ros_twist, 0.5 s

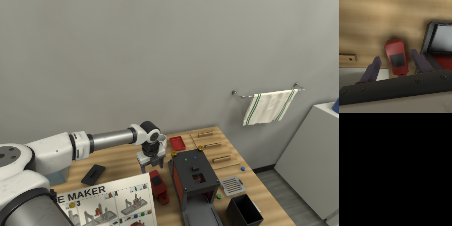R 678 -44 84, 0 0 -100, 29 -96 0, 72. Base. Camera 256 -20 679, 80 -19 -57, -23 -97 0

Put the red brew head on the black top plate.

twist: {linear: {x: 0.000, y: 0.002, z: -0.089}, angular: {x: 0.00, y: 0.00, z: 0.00}}
gripper: {position: 0.072}
cmd_vel: {linear: {x: 0.000, y: 0.000}, angular: {z: 0.000}}
